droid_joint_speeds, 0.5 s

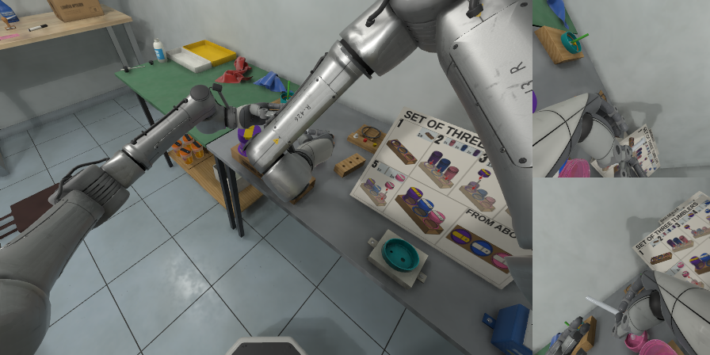R joints 113 23 -124 111 -132 96 47, 647 -114 212, 93 17 -34, 18 -98 0, 0, tips 18 43 122, 19 61 123, 7 48 70, -11 46 62. L joints 54 29 -38 75 129 -48 42, 695 -59 241, -49 -85 19, -79 52 33, 24, tips 15 -30 135, 25 -70 135, 7 -71 135, -11 -44 72. Torso joints 730. Base. Camera 136 1 606, 66 0 -75, 0 -100 0

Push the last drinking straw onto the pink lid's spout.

[0.00, 0.00, 0.00, 0.00, 0.00, 0.00, 0.00, 1.00, 0.000, 0.000, 0.000, 0.000, 0.000, 0.000, 0.000, 0.000, 0.000, 0.000, 0.000, 0.000, 0.02, -0.03, -0.11, 0.18, -0.10, 0.21, 0.15, 0.77, 0.000, 0.000, 0.000, 0.000, 0.000, 0.000, 0.000, 0.000, 0.000, 0.000, 0.000, 0.000, 0.000, 0.000, 0.000, 0.000]
